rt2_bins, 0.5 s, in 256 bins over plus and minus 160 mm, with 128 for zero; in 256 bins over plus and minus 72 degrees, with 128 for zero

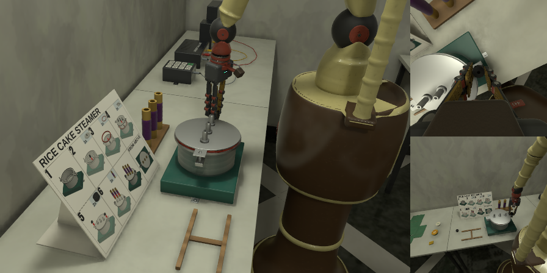R 420 76 170, 2 -1 -100, -36 -93 0, 29. Base. Camera 141 1211 760, 22 -83 -51, -95 -30 6

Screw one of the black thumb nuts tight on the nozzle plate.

0 128 128 128 128 128 128 169 128 128 128
